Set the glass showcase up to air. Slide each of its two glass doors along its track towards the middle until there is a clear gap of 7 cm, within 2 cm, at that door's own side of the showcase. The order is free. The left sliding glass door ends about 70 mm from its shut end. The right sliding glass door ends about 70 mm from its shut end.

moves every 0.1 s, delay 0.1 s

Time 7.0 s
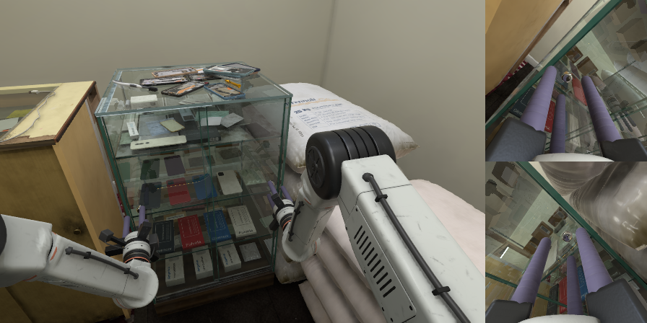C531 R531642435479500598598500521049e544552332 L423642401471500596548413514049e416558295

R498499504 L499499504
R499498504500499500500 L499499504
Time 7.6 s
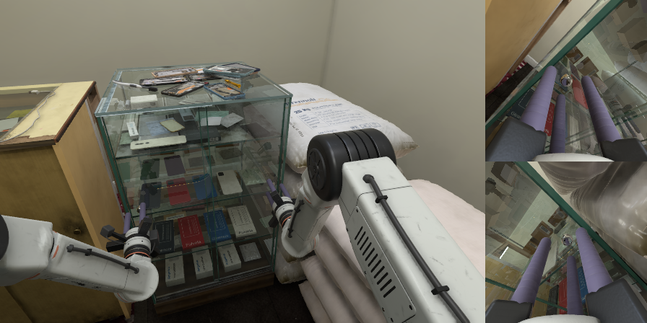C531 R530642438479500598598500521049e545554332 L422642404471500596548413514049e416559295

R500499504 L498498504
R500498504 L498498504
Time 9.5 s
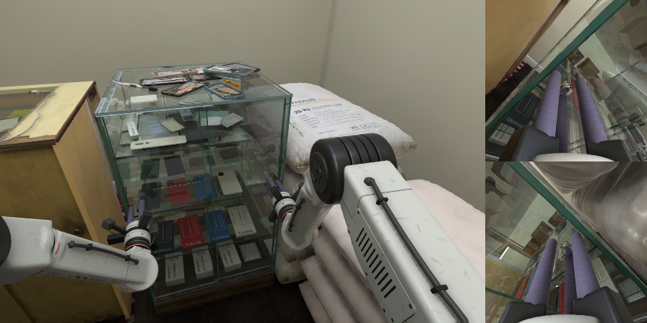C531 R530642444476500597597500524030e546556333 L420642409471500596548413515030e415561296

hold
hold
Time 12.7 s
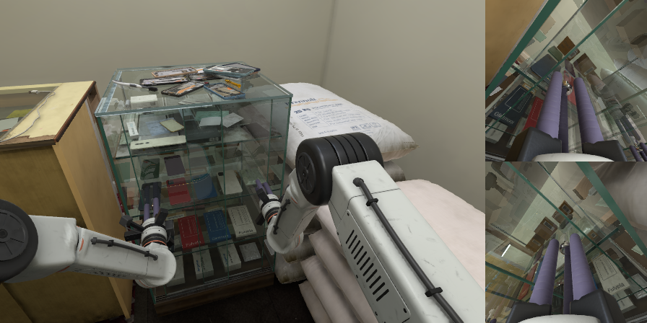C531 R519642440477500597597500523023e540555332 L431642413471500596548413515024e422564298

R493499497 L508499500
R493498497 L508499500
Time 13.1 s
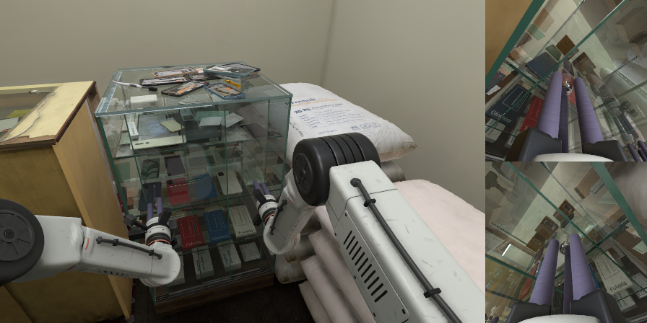C531 R516642440477500597597500523023e539555331 L434642413471500596548413515024e424564299

R493498497 L507500500
R493498497 L507500500
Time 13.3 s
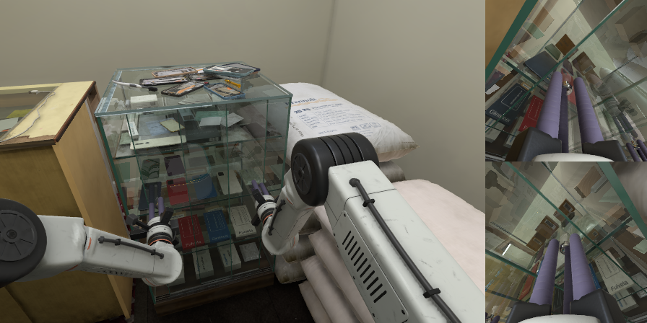C531 R515642439477500597597500523023e538555331 L435642414471500596548413515024e424564299

R493499497 L506500500
R494499497
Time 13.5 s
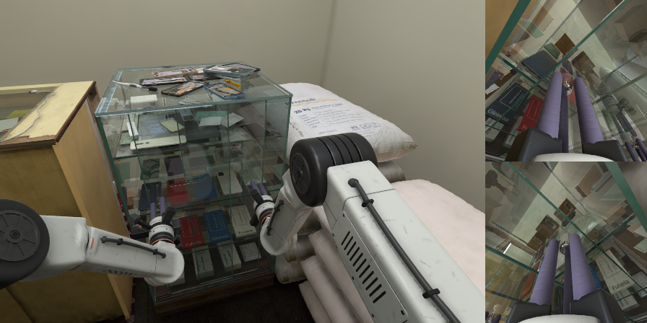C531 R514642439477500597597500523023e538555331 L436642414471500596548413515024e425565299

L503499500
hold
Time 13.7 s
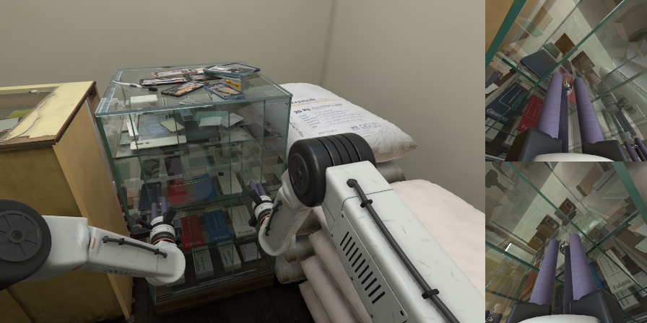C531 R513642439477500597597500523023e537555331 L436642414471500596548413515024e425565299

hold
hold
R498499498501499500525 L502499499500500500524
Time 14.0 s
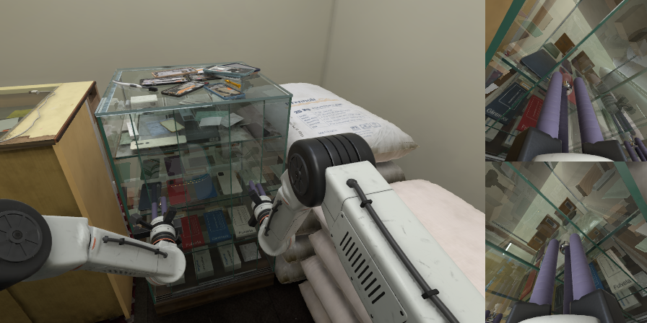C531 R513642439477500597597500523023e537555331 L436642414471500596548413515024e425565299

hold
R499498498500499499500
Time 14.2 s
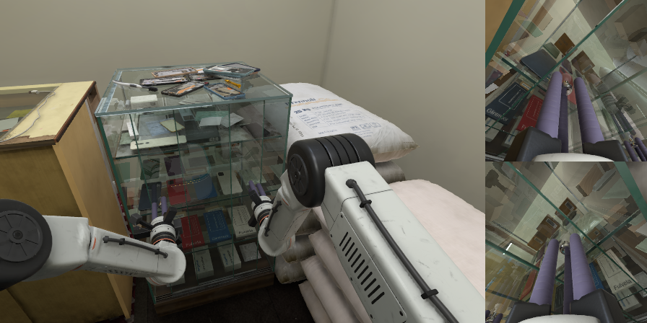C531 R512642438476500597597500524042e537555331 L437642414471500596548414515046e425565299

R501498499
R500498500500500500500
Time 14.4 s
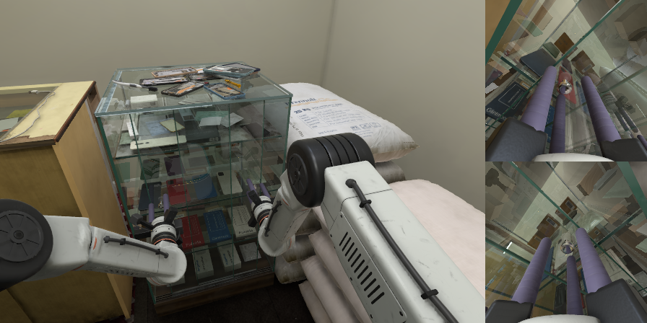C531 R513642438476500597597500524048e537555331 L437642414471500596548414515048e425565299

R500499500 L500499500
R501499499 L500499499
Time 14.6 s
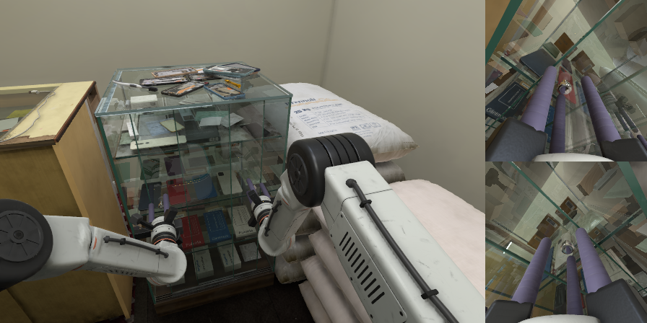C531 R513642439476500597597500524048e537555331 L437642414471500596548413515048e425565299

R501499497 L501499497
R501498494 L502499495
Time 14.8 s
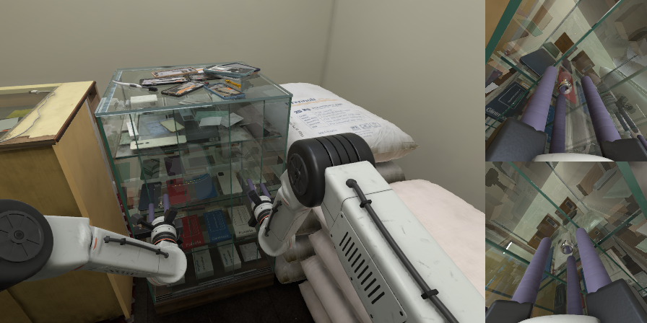C531 R513642438476500597597500524048e537555331 L437642414471500596548413515048e426565299

R502498491 L502499492
R503499488 L503499488
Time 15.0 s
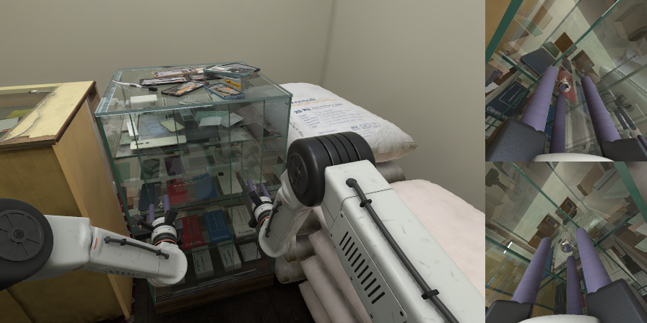C531 R513642437476500597597500524048e537554331 L438642413471500596548413515048e426564299

R504499486 L504499486
R504499484500500500509 L505500484501500500509
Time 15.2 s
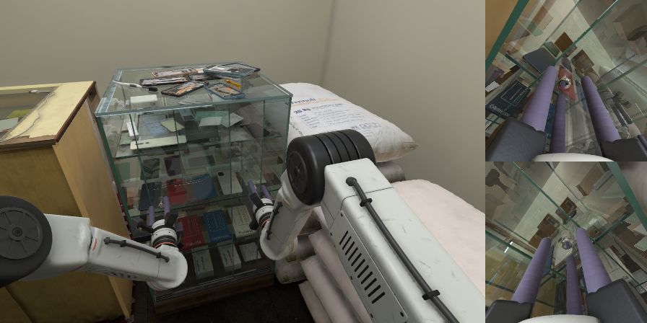C531 R514642434476500597597500524048e537553330 L439642410471500596548413515048e426563299

R505498482 L505499483
R505498481501500500523 L506499481500500500522
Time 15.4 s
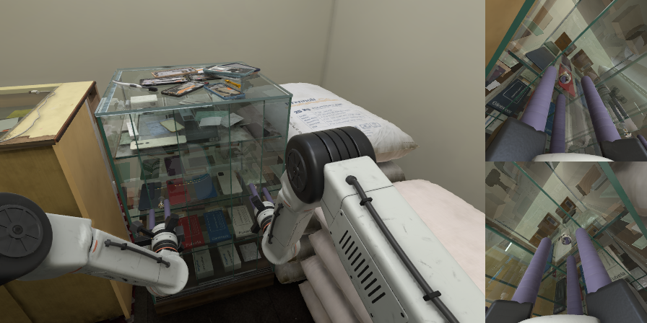C531 R515642430476500597597500524052e536551329 L440642406471500596548413514054e427561299

R505499480 L506499479
R505500479500500500518 L505499478500500500518
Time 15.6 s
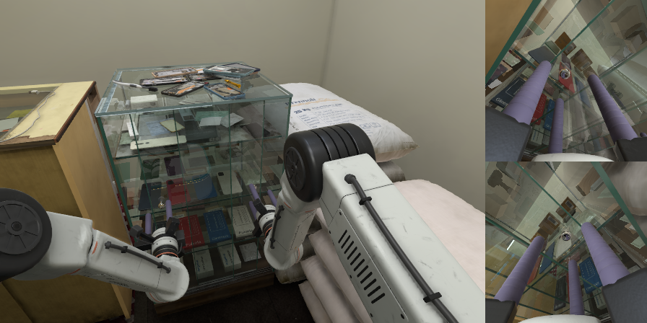C531 R517642425476500597597500524071e534550329 L441643401471500596548413515070e428559299

R506499479e500497499 L504498478
R507498480500500500515 L504499478500499500516
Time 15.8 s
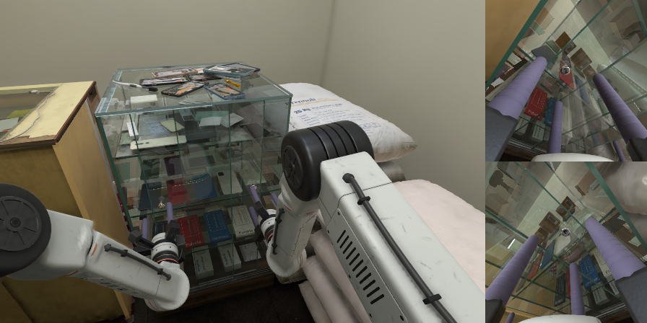C531 R518642421476500597597500524089e534548328 L442642396472500596548413515088e429556298

R507499481 L505499479e503498500
R506499481501500500514 L505499480501500500514
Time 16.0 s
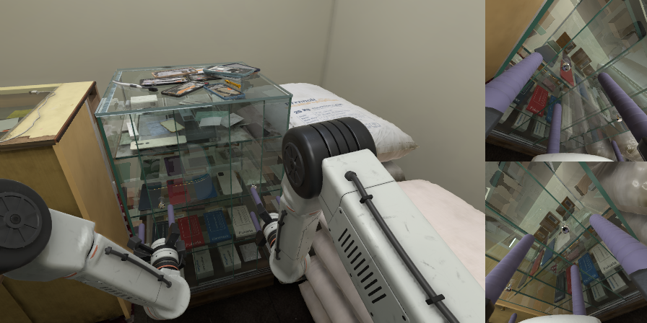C531 R520642416476501597597500524102e534547327 L444642392471500596548414515102e429555298

R505499483 L505499483
R505499485 L505499486
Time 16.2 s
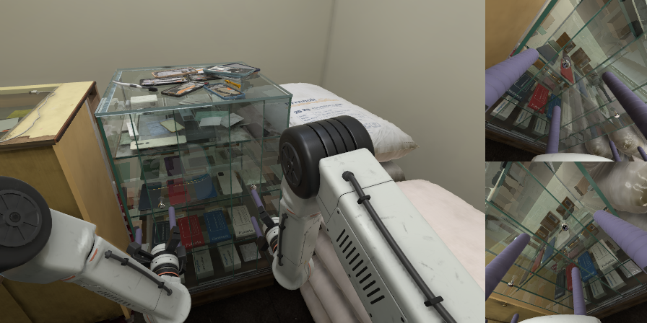C531 R521642413476500597597500524116e532547327 L445642388471500596548413514116e431554298

R505498487 L504498488
R503498490 L503498490
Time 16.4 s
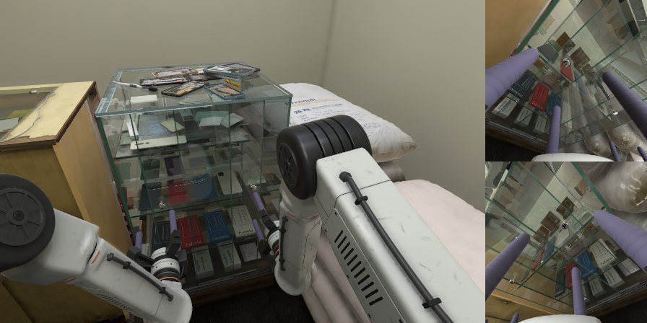C531 R522642410476500597597500524116e531546326 L446642385471500596548413514116e432553298

R501498493 L502499493
R500499496 L501499496
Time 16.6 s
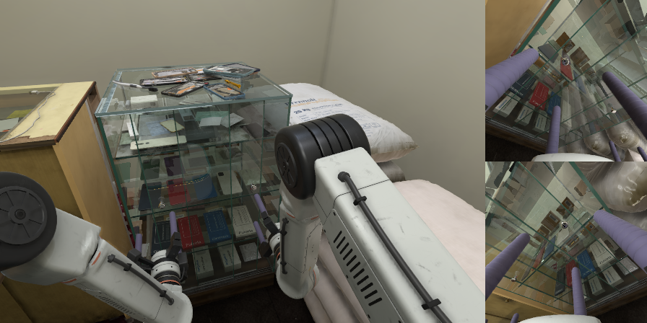C531 R522642408476500597597500524116e531546326 L446642384471500596548413514116e432553298

R500499498
hold
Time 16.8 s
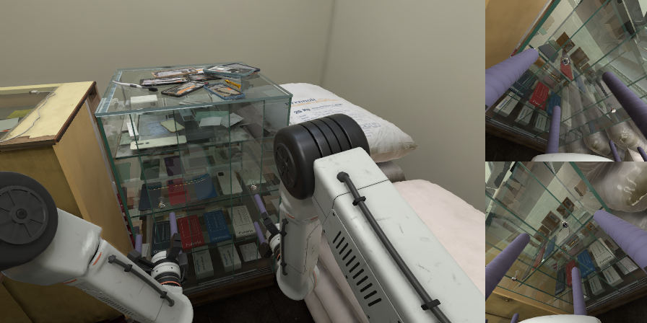C531 R522642408476500597597500524116e531546326 L446642383471500596548413514116e433553298

L500499499
hold
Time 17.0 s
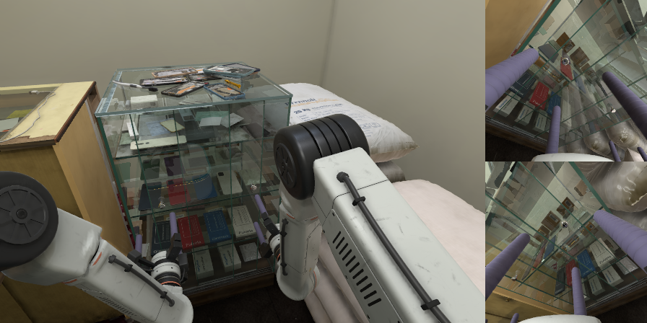C531 R522642408476500597597500524116e531546326 L446642383471500596548413514116e433553298

hold
hold
